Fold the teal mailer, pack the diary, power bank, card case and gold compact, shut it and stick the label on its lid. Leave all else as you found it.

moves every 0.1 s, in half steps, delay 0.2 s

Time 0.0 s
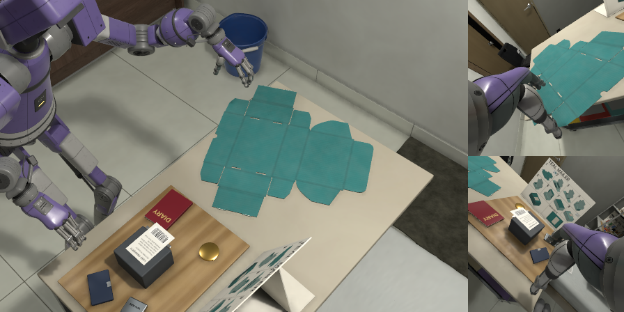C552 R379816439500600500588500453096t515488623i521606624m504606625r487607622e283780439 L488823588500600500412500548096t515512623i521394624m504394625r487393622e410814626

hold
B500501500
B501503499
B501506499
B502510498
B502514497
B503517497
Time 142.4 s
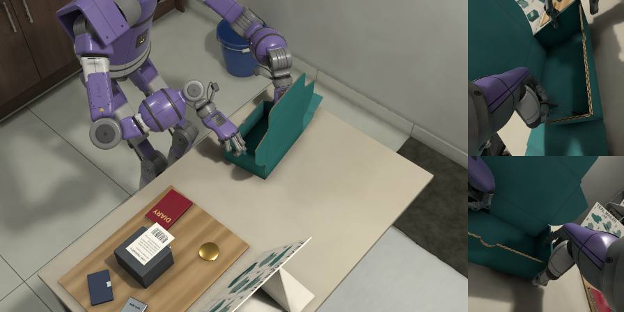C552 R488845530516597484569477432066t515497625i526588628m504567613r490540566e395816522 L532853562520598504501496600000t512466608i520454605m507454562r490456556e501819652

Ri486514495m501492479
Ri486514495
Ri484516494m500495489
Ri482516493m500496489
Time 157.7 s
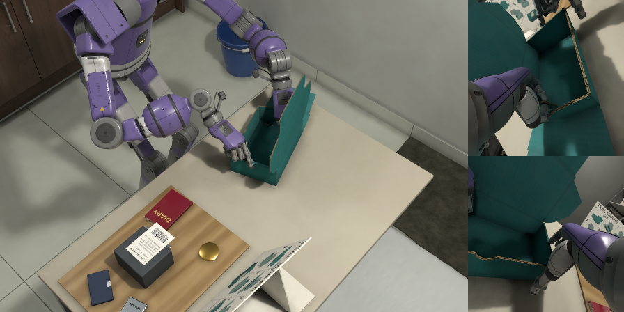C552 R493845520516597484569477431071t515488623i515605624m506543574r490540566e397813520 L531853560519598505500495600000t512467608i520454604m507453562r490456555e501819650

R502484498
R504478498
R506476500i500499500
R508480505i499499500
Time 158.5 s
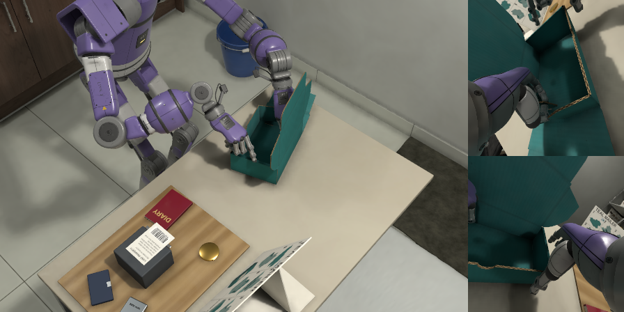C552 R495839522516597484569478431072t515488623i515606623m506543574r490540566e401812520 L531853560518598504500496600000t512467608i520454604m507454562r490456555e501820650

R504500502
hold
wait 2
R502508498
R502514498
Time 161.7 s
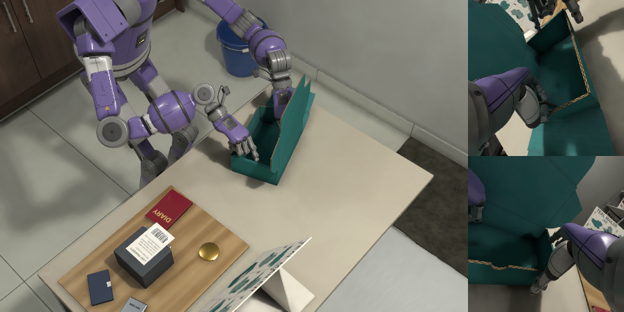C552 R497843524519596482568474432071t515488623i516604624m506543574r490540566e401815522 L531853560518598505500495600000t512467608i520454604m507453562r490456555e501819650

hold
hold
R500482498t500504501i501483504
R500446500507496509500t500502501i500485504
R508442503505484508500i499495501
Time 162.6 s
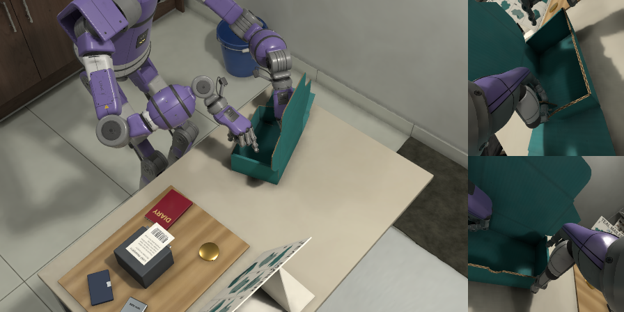C552 R498832525515598487581480444066t515490624i516598626m506543574r490540566e403808517 L531853560518598504500496600000t512467608i520454604m507454562r490457555e501820650

R517496509500462506500i500502499
R517496511500460506500
R515498509503462508500
R515500509503462508500
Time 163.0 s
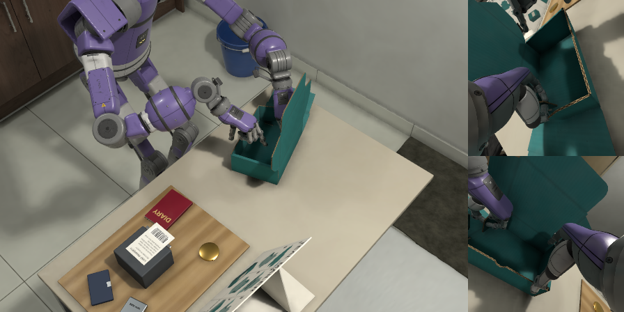C552 R501831527514599491593484466068t515490624i515601625m506543574r490540566e403805515 L531853560518598504500496600000t512467608i520454604m507454562r490457555e501820650

R517500509502462506500
R519502510500462506500
R521506510500462506500 Lt507480488i503511492
R521510508500462506500
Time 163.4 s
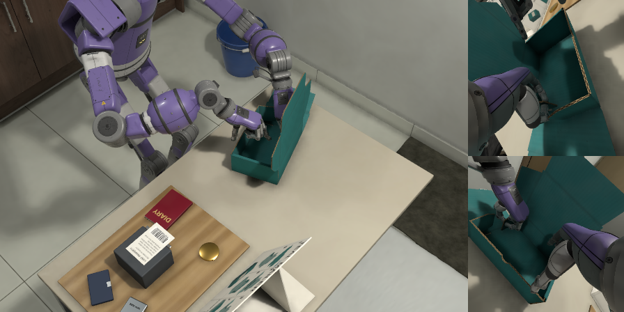C552 R504831529510599495599490494066t515490624i515599626m506543574r490540566e404801512 L531853560518598504500496600000t512467608i520454604m507454562r490457555e501820650

R519510509503460508500
R519512509503462508500
R521516508500462506500
R523520510500462506500
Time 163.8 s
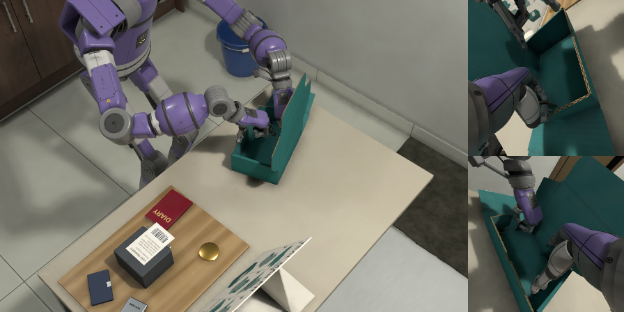C552 R508833532506600498597495523066t515490624i515599626m506543574r490540566e409798512 L531853560518598504500496600000t512467608i520454604m507454562r490457555e501820650

R523526508500464506500
R519546507500472506500
R512566505500482504500
R506584503500490502500e512524519
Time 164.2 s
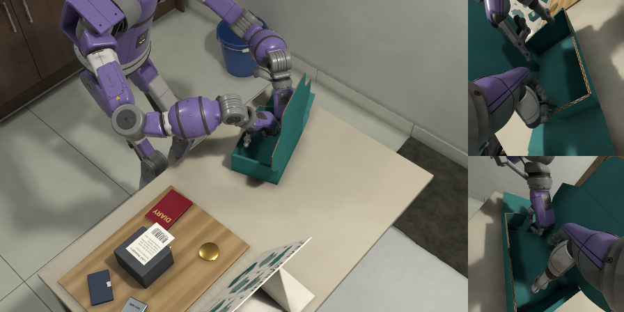C552 R512838534502600500588499548066t515490624i515599626m506543574r490540566e418797515 L531853560518598504500496600000t512467608i520454604m507454562r490457555e501820650

R504588500
R502578498 L500512502
R502566498 L500508504t505484492i502508494m500501501
R502536498 Lt502494498i501503498m500500501
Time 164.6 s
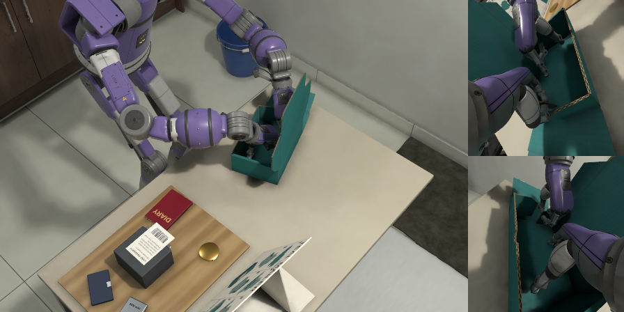C552 R513857535500600500584500554067t515490624i515599626m506543574r490540566e421804521 L531853560518598504500496600000t512467608i520454604m507454562r490457555e501820650

R496534496t499503501i499506498 L502508500t500501500i500500499
Rt499504501i498508497 Li500499500r500500499
R496534496t499505501i498509497 Lt501502499i500498500
Ri498509497 Lt501502499i500497501
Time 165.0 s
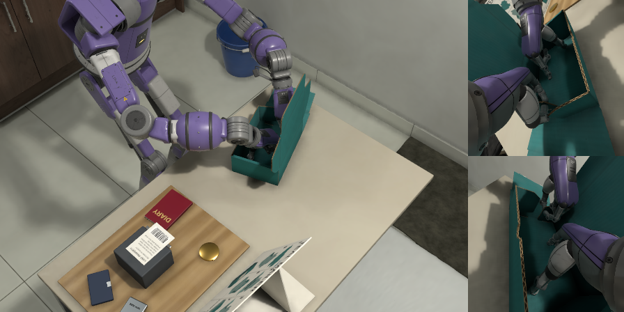C552 R514857535502600501584498554069t516487623i516598626m506543574r490540566e421804521 L531853561517598505500495600000t511468609i520454604m507453562r490456556e501819650

Rt499505502i498509497 Lt502505499i498492502m500500502r500501502
Rt499507502i500506498 Lt505507498i498486502m500502507r500503506
Rt499508502i500504498 Lt506506498i498488502m500505508r500504508
Lt506503498m500502507r500501509
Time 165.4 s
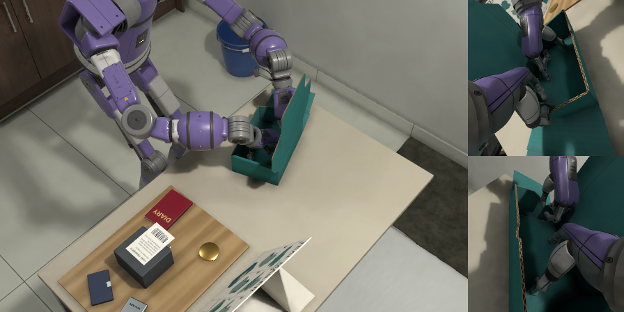C552 R514858535501600500584499554072t516487623i514605624m506543574r490540566e422804521 L531853561517598504500496600008t512473608i519447606m507454564r490457555e501819650

Rt498508502i500502499 Lt504500499m500500505r500501508
Rt498509502 Lt503499498r500501508
Ri500501500 L502506500t502498498r500500509
Rt498510502i500500501 L502482500t502498498r500500510
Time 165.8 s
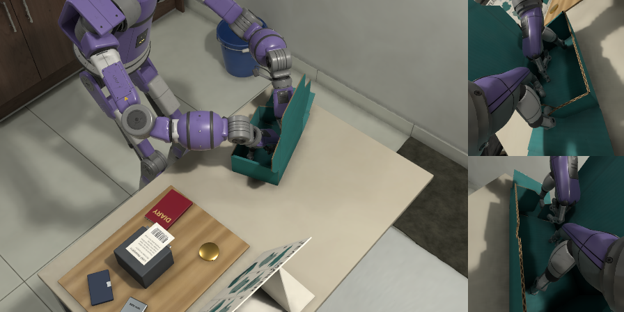C552 R514858535500600499584500554072t516487623i515606623m506543574r490540566e422804521 L531852561518598504500496600015t518477606i518437607m507457573r490460561e501819650

Ri500499501 L502454498500498504500t501498499r500499510
Rt498509502i501498501 L504434500496496504500t501498500r500499503
Rt497508502 L504430506493494507500t499498501r500500496
Rt497508501i501497501 L505438518485488509500t498497501
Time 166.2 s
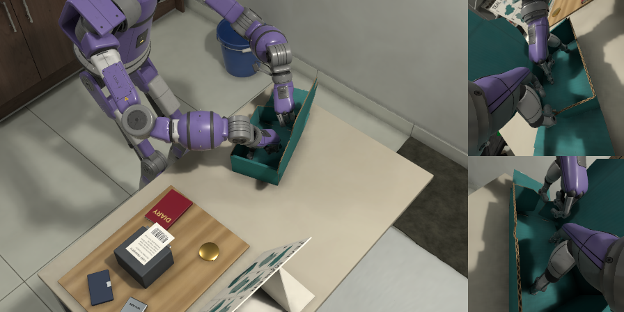C552 R514858535500600499585500553073t516487623i515606623m506543574r490540566e422804521 L530845561517599504499497600013t519475604i518437607m507456574r490460572e502818650

L506444526477484512500t498497501r500500496
Rt496508501i500497501 L506450530473482514500t499496501
Ri500495502 L511454533471482514500
Ri500494502 L514464547471490510500r500500499
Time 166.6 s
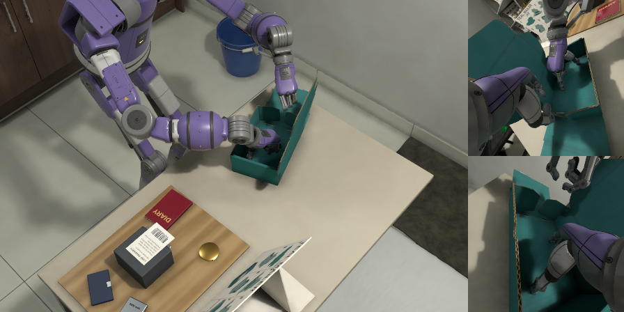C552 R514858534500600499585500553072t516488623i515607623m506543574r490540566e422804521 L531831565510599491489510599010t518471605i518437607m507456574r490460567e503817655

Ri500494502 L515472563472498506500
Rt495507501i500493502 L521482583472508502500
L523490590472514500500
Ri501492502 L517496557482510499500
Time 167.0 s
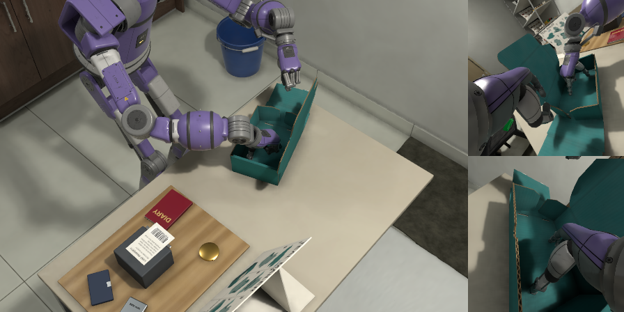C552 R514858534500600499585500553072t516488623i515607623m506543574r490540566e422804521 L533823577505595470483530594007t518469606i518437607m507456574r490460566e500819669

Rt495508501i501492503 L510500519
Ri501491503 L504504498500500500500
Rt495508501 L504504496
Ri501490502 Lt500500501i500500501
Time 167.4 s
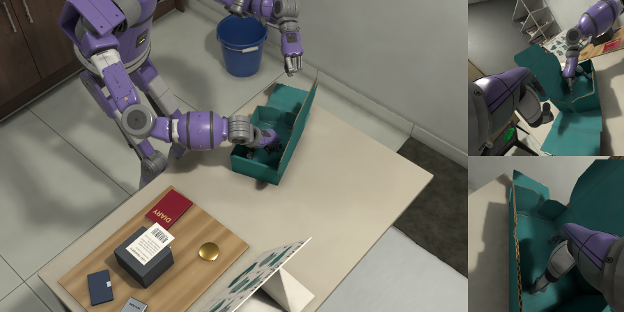C552 R514858535500600500585500553072t516487622i515606624m506543574r490540566e422804521 L535821587504591459488541591007t518469606i518437607m507456574r490460566e495819683

Rt494508501i501490503 Lt500503505i499495507m499500505
Ri501489503 Lt500514514i498483515m498495523
Ri501487503 Lt501529517i502469516m497472544
Ri501486503 Lt499534511i505469508m501449542
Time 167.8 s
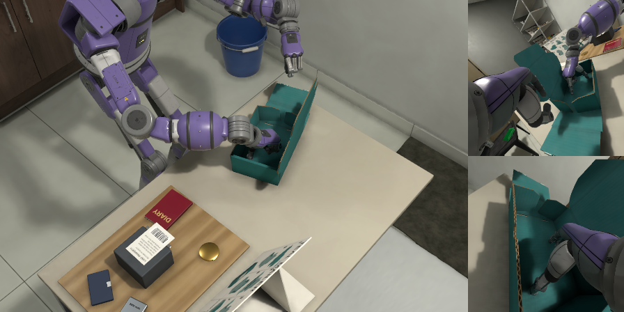C552 R514858535500600500585500553073t515487622i515606624m506543574r490540566e422804521 L535822587504591460488541591016t518474613i517429617m505457583r490460566e495819683

Ri501485504 Lt499526503i504482501m502449525
Rt494509501i501484504 Lt498514499i504493499m501465506
Lt498507498i503495499m501483500
Lt499503499i502496499
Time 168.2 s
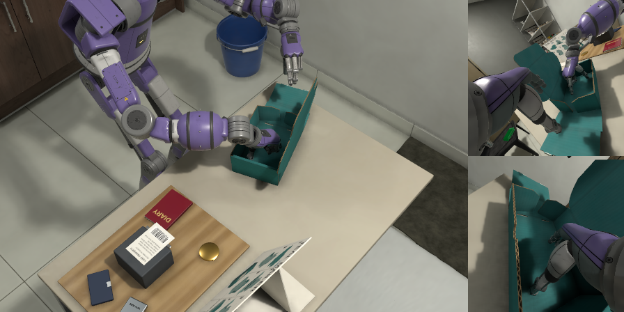C552 R514858535501600500585499553072t515487622i515605624m506543574r490540566e422804521 L535822587504591460488541591095t517509624i522398625m506401626r490460566e495819683

Rt494509501 L504504500t499495501i501502501m500502500
L514520523494502500500t499488501i500512501m500510500e479510516
Rt493509501 L528542552486502499500t500484501i500515501m500513500
L536554567482502497500t500487500i500511499m500512500
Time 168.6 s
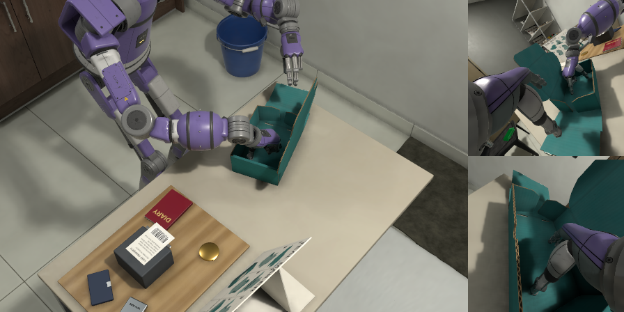C552 R514858535501600500585499553072t515487622i515605624m506543574r490540566e422804521 L536823589504591458489542590091t515505624i524401626m506399625r490460566e494820684

L538558567482504497500t500488500i500510500m500512500
Rt494509501 L533564560484504499500t500486500i500512500m500512500
Ri502484504 L528568546488502499500t500486500i500513500m500512500
Rt495508501 L519568531492500499500t500489500i500512500m500512500
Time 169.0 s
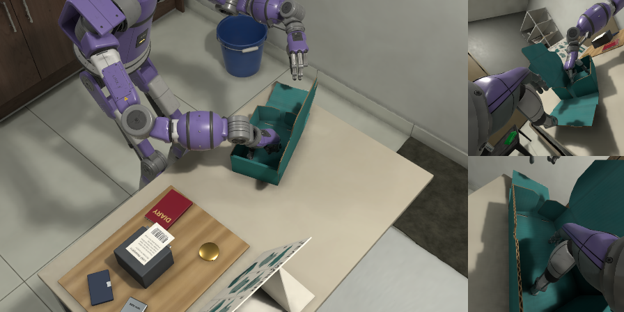C552 R514858535501600500585499553072t515487622i515604624m506543574r490540566e422804521 L542833601504585447491553584061t515490624i524415625m506413625r490460566e486822690

L511572517496500500500t500491500i500512500m500512500
Rt496508501 L506566503498500500500t500491500i500512500m500512500
L501560492t500491500i500512500m500512500
Rt497508501 L492538479496498500500t500490500i500506500m500511500
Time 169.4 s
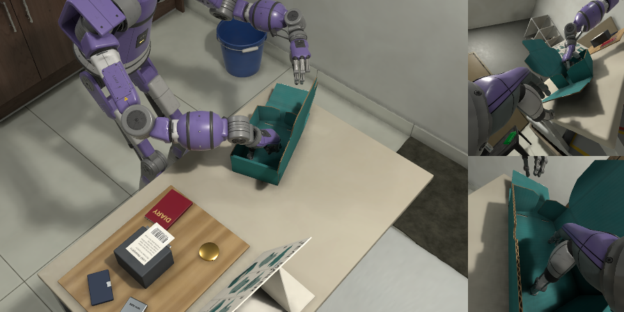C552 R514858535501600500585499553072t515487622i515604624m506543574r490540566e422804521 L545849607504581442492559581028t515475624i524433626m506431625r490460566e480827688

L487510467492496499500t500502500i500497500m500498500
L483488463486496499500t500507500i500489500m500493500
L477478462480494498500t500501500i501490502m500496501
L470476454480492498500t500503500i502483503m500492501
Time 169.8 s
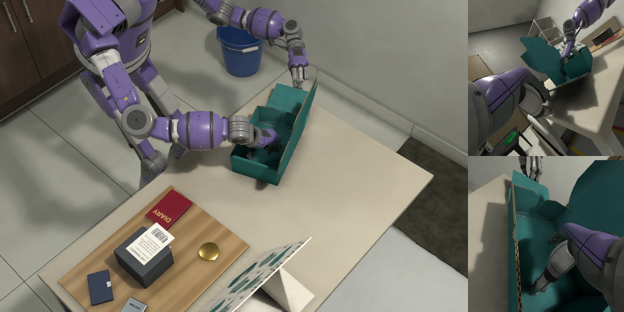C552 R514857534502600500585499553071t514487622i514602625m506543574r490540566e422804521 L544851603507576436490564576016t515472625i522444623m506438624r490460566e476831684

L468476448484492497500t500507500i502478501m500490500
L469470444490496499500t500514500i502475499m500486500
Ri503487503 L473462440496504498500t500512500i501480498m500490500
Rt499508501 L477460436500510500500i500487498
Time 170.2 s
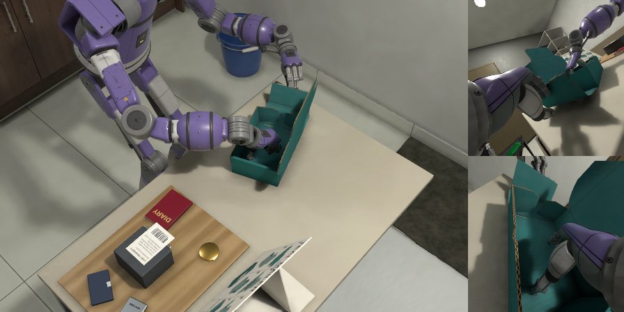C552 R514857534502600500585499553070t514487622i514602625m506543574r490540566e422804521 L538846595511568428488573567037t515477625i524423625m506427625r490460566e470834681

L481466437504516502500i500495499
L483478437504518502500i500499500
Ri503487503 L485494439504518500500i500503501
L485508441502518500500i500505501
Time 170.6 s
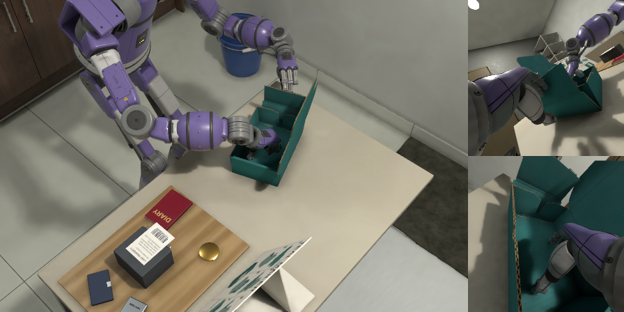C552 R514857534501600500585499553070t514487622i515602625m506543574r490540566e422804521 L533837582505569427494573568057t515487625i524409623m506420625r490460566e473835677

L488520447502516500500i500507501
L493520464500510500500i500507501
Li500506501
Li500506501
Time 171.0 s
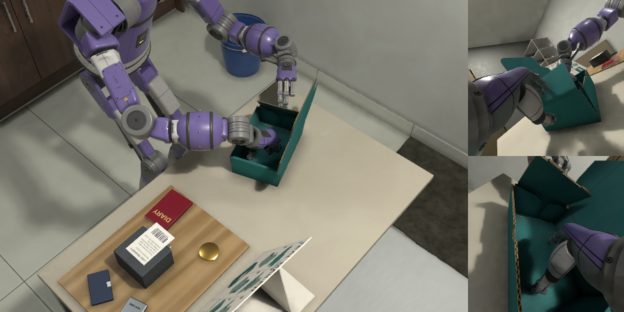C552 R514857534502600500585499553071t514487622i515602625m506543574r490540566e422804521 L529839570496569428502572569055t515487625i524414625m506420625r490460566e479834667

Li500506501
Li500506500
Rt499508502 Li500506500
L504506498502502500500i500503500m500501500
L497508488508510499500t500499500i500501500
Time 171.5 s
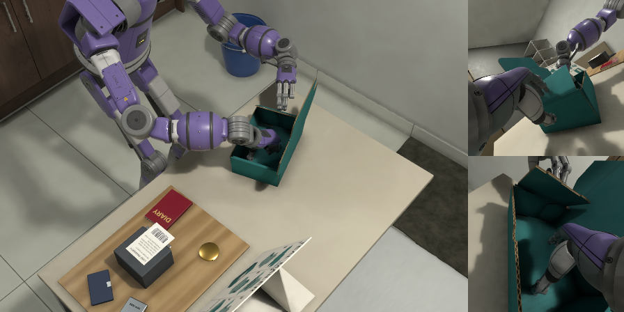C552 R514857534502600500585499553071t514487622i515602625m506543574r490540566e422804521 L529839570496569428503572569053t515487625i524418626m506420625r490460566e479834667

Rt500508502 L490512475518518499500t501494499i500503499m500503499r500500499
L485514469524524496500t501488498i500506499m500506498r500500497
L485516469526526494500t500499500i501501500m500501500r500500501
L490516475530522494500t500501500i501500500r500500501
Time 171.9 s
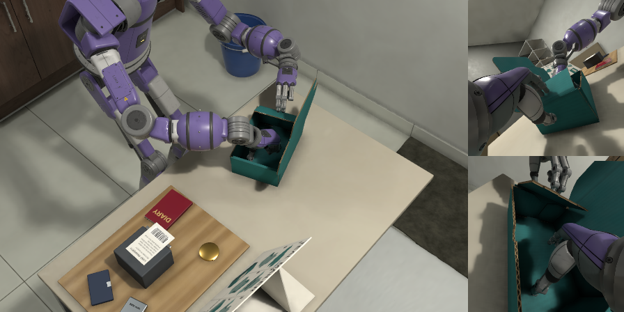C552 R515857534502600500585498553071t514486622i515601625m506543574r490540566e422804521 L527841567490574434510567574047t515483624i523421625m506422625r490460565e486831664

L494516480534518493500t500498500i500502500m500501501r500500501
Rt500508502 L499516486533514491500t500494500m500504500r500499498
L501518490535512489500
L501518490537510489500t500495500i500503500m500504500r500500498
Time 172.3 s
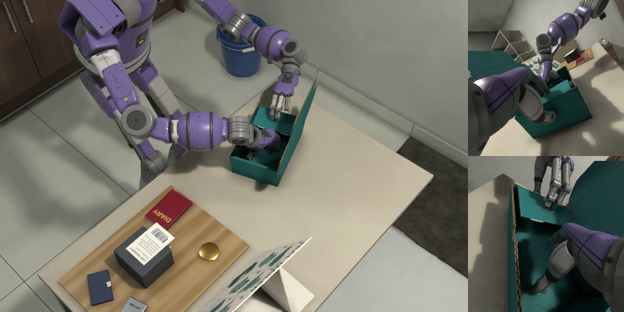C552 R515857534502600500585498553071t514487622i515601625m506543574r490540566e422804521 L525843563485586451524551582044t515481624i524423625m506422625r490460566e493826659

Rt500508501 L501518490537508487500t500495499
L501520492533508487500t500495499i500503500m500504500r500500499
L500520494531508489500t500495499
Rt500508502i503487503 L500518496529504490500
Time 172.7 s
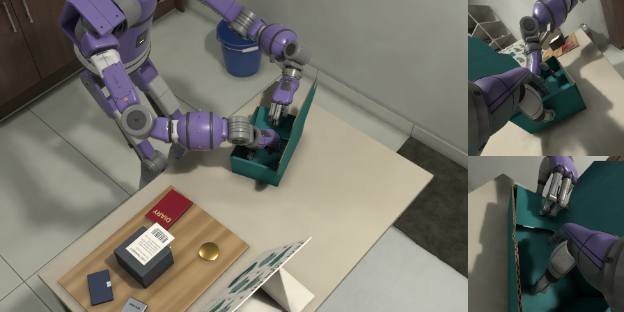C552 R515857534502600500585499553071t514487622i515601625m506543574r490540566e422804521 L525847563491597479535523591036t516477624i523426625m506426625r490460563e502819652

L500516498527502490500t500495500i500503500m500503500
L500516496527502490500t500495500
Rt501509502 L500518494529502490500t500495500i500503500m500503500r500500501
L500518494529502490500t500494499i500504500m500503500r500500501
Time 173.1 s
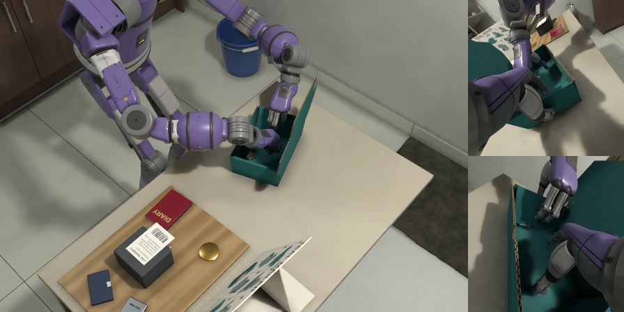C552 R515857534502600500585498553071t514486622i515601625m506543574r490540566e422804521 L525849563498600497538503592031t515474623i523428625m506428624r490459561e504816648

L500518494527500490500t501492498i500504499m500504499
L500516496521500492500t501490497i500504499m500504499
L500512496516500495500t501489497i500504499
L500508496510500497500t501489498m500503500r500500499
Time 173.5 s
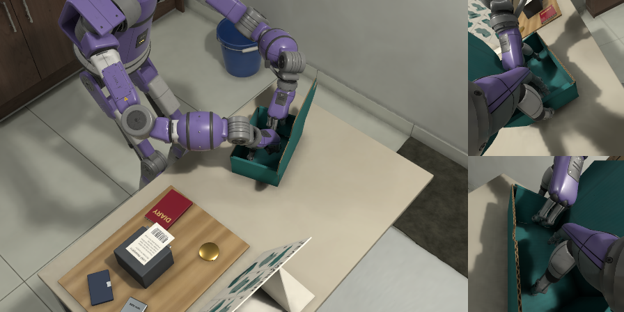C552 R515857534502600500585499553071t514487622i515601625m506543574r490540566e422804521 L525851563507598518538481590026t515473624i523432625m506432624r490459561e506812641

L502508498t501488497
L502510502t501486497i499503500m500504500
L502510504t501485496i499504499m500505499
Rt501508502 L502510504t501484496i499505499m500506499r500499499
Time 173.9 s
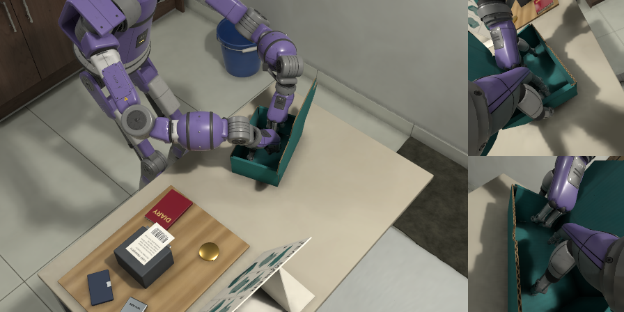C552 R515857534502600500585499553070t514487622i515601625m506543574r490540566e422804521 L525852563510596526537472589023t515471624i524434624m506433624r490459560e506810638

L502512506498500502500t501484495i499506499m500507498
hold
L504512506t502483494i499507498m500508497r500500499
L504512504500500502500
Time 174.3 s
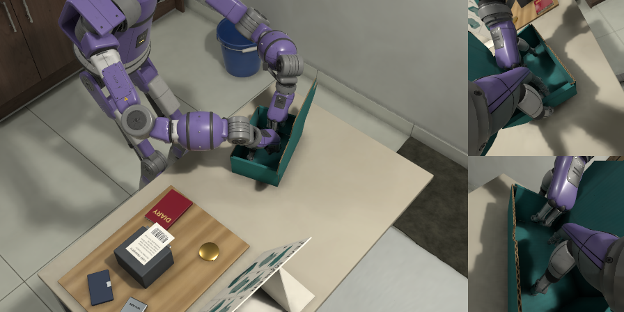C552 R515857534502600500585498553071t514487622i515601625m506543574r490540566e422804521 L525852564510596525537474589021t515469624i523434625m506433624r490458560e506810639

Lt502482494i499508498m500509498
L502510504t502480493i499509498m499510497r500500499
Rt502507501 Lt502479493i499510498m499511497
Lt502477492
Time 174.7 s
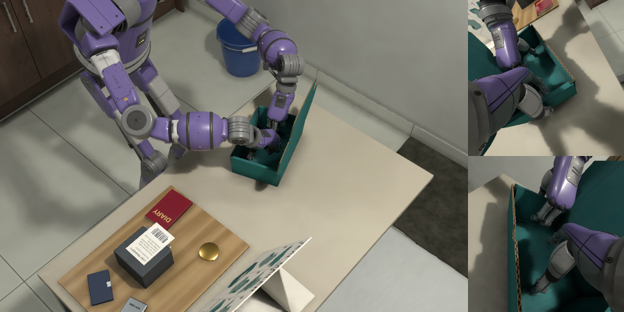C552 R515857534502600500585499553070t514487622i515601625m506543574r490540566e422804521 L525852564509597524538474589019t515468623i523435624m506434624r490458559e506811640

Lt503476491i499510497m500511496r500501499
Rt502508502 Lt502479492m500509497r500501499
L502510502494500502500t501491497i500503499m500503499r500501500
L504510502487500507500t500501500i500499500m500498500r500500501
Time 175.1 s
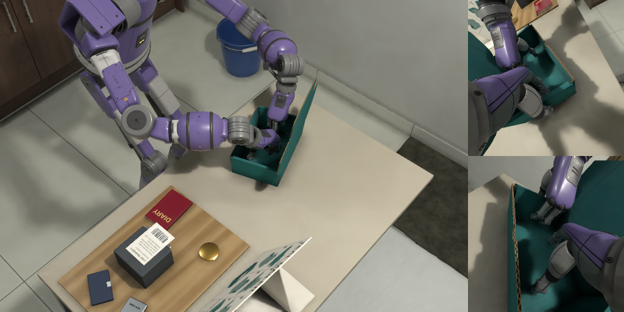C552 R515857534502600500585499553070t515487622i516602625m506543574r490540566e422804521 L525852564509596525538474589015t515467623i523437624m506437624r490457558e506810639

L504510502487498507500m500498500
hold
L502512502502498500500m500501500r500501501
L502516500512498497500m500501500
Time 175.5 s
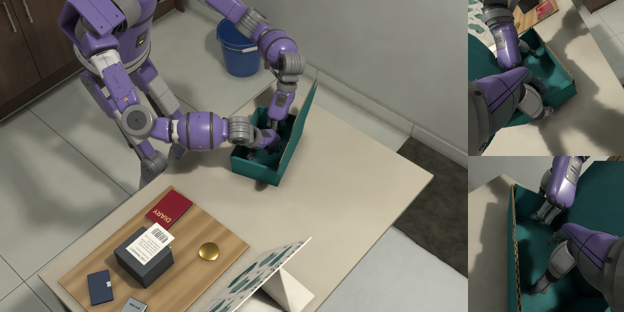C552 R515857534502600500585499553071t515487622i515601625m506543574r490540566e422804521 L525852564508598519539479590018t515470623i523438624m506436624r490456557e506812641

L500518496522498494500t500496499
L499516492525498492500t500501501i501496502m500497502r500504509
L500512494519500492500t501493499i500501500m500502500r500503507
L502510498t502480494i499509498m500509497r500501502
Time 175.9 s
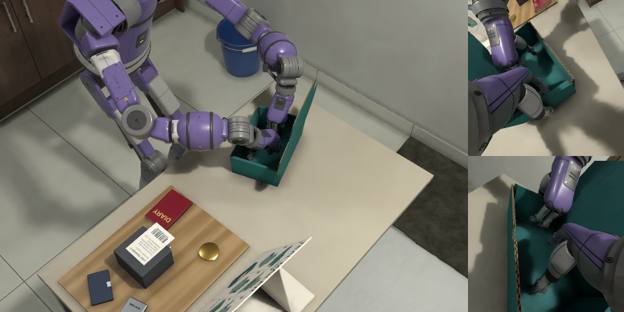C552 R515857534502600500585498553071t515487622i516601625m506543574r490540566e422804521 L525854564511595528537470588018t515470623i523436624m506436624r490456558e506810638

Rt501508501 Lt503468488i498516495m500515494r500500497
Lt503473489
L500506496494500502500r500500497
Rt502508502 L500504498485500507500t502478490i499506497
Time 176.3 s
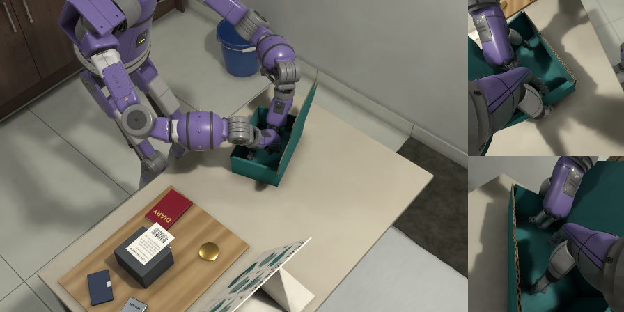C552 R515857534502600500585499553070t514487622i515601625m506543574r490540566e422804521 L526855565514592536536461585007t516463622i522442623m506441623r490459562e506809635

L500502500479500510500m499507497r500499497
L502500504477500512500t502477490m499505497
Ri502488502 L504498506475498512500t502476489i500503499m499504498r500499498
L505496508473498510500m500502499r500500498
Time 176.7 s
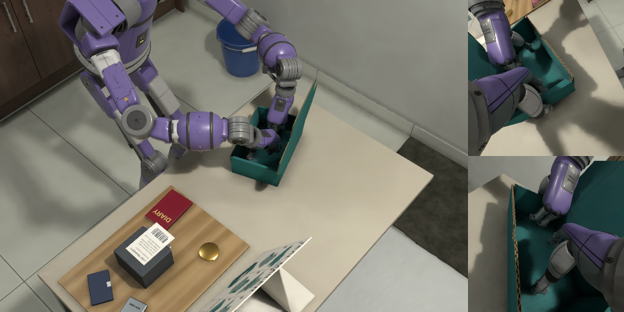C552 R515857534502600500585498553071t515487622i516601625m506543574r490540566e422804521 L525855565511595528538470588006t516465622i522444622m506444622r489457561e506811638

L507494507469496513500t503475489r500500498
Ri501487503 L509492507469496513500r500501499
L511490507467494513500t503474488
L513490509467494513500
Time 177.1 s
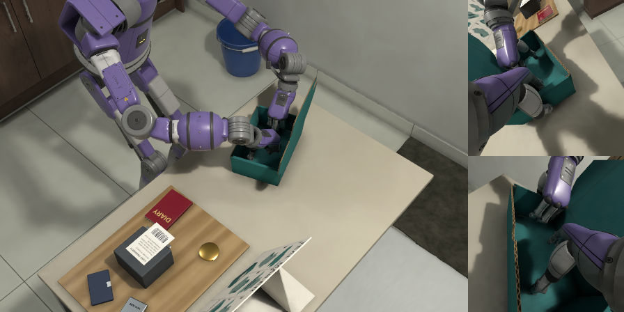C552 R515857534502600500585499553070t514487622i516602625m506543574r490540566e422804521 L525854565503599510540490591006t515466623i522445622m506445621r489452563e505815647

Ri500486503 L513490507475494510500i500501500m500502499
Ri499486503 Lt503471487i500499500
hold
L512492503488492505500
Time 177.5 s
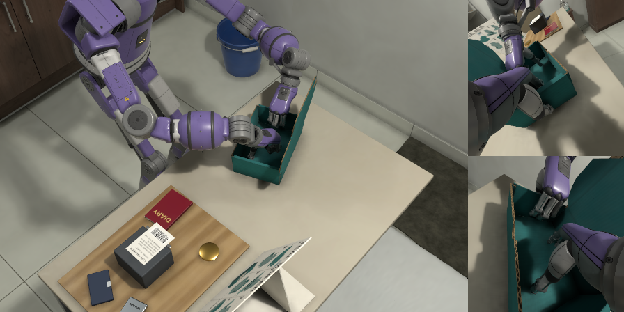C552 R515857535501600500584499554069t515489623i517603625m506543574r490540566e423804522 L525853566498600498542503591007t515468623i522446622m506446621r488448565e503817650

Ri498486502
Rt502505501 Li500504499m500501499
Rt503505501
L512496503486490505500i500503499
Ri499487503 L512500505485488507500i499502499
L513502507483488507500t502471488i499501499
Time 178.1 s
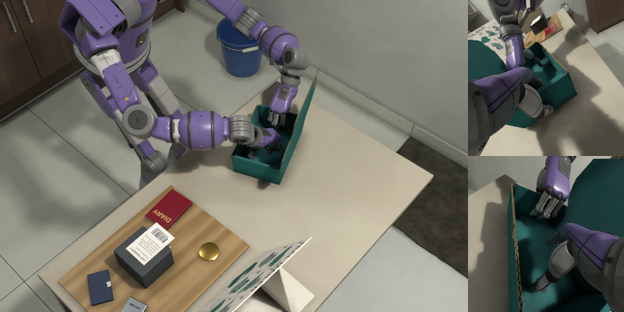C552 R515857535501600500584499554068t515490623i515602625m506543574r490540566e423804522 L525853566497600497541504591007t515468623i522446622m506446620r488448565e503817651

L513506507483488507500
Rt503504501 L513510507492488505500
L512514505504488500500t504470487i500502499m500502499
L512516501510490497500
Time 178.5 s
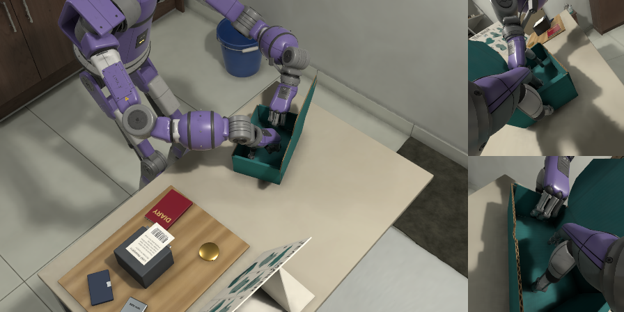C552 R515857535501600500584500554066t515491623i515601625m506543574r490540566e423803522 L525853566497600493539507592009t515470624i522446621m506446620r488447565e502818652

L510518499512492499500t503471488
L510518499508494501500t502472489
Rt504503501 L510516501
Ri501488502 Lt502473489
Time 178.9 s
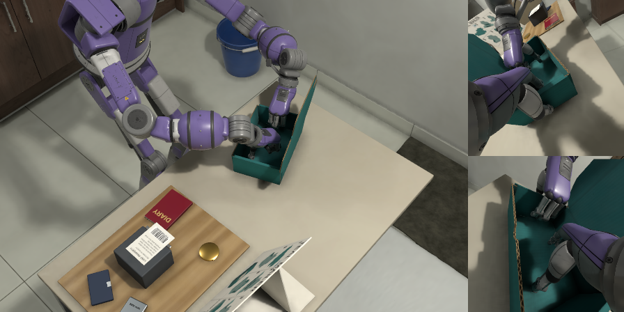C552 R515857535501600499584499554066t514491623i514601625m506543574r490540566e423803522 L525854566502600505537494593007t516468623i522446621m506446620r489451563e504816649

Rt505503500 Li500502500
R490536495500502502500
Rt505503501 L510514503489494507500t501478492i500500501m499500501
Rt505504502i501488503 L510512505479494512500t501481493i500499500m500498501
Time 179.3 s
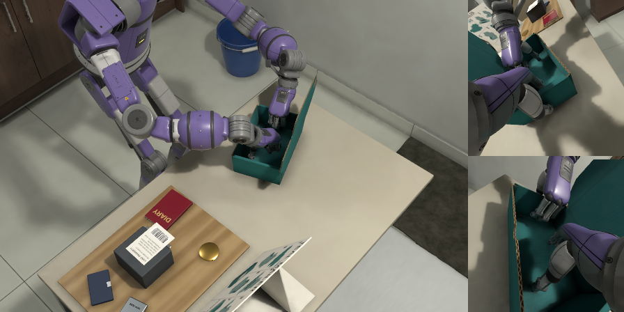C552 R515857535501600499584499554067t514491623i515601625m506543574r490540566e423804522 L525854566503600508537492593006t516467623i522446621m506446620r489451563e504815648

Rt506504502 L511512507473494514500t501482494i500497501m500497502
R490536495 L513512509471494514500t501483494i500497501
Rt505503500 Lt501483495i500497501m500498501
L513516507496492504500m500498501
